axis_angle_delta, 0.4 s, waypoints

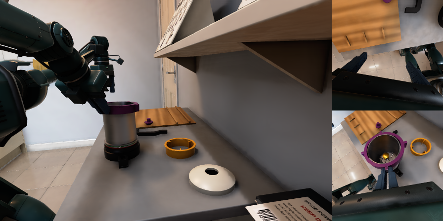R 376 -26 170, 28 57 -77, 90 -44 0, 7. L 328 343 167, 0 0 -100, -42 -91 0, 110. Base. Camera 470 -549 286, 14 96 -25, 99 -16 -4

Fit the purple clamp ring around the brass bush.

right position: 0.0 -0.1 -1.0; rotation: 0.88 -0.48 0.01 3.9; gripper: 0.0
left position: 0.0 0.0 0.0
base: 0.0 0.0 0.0
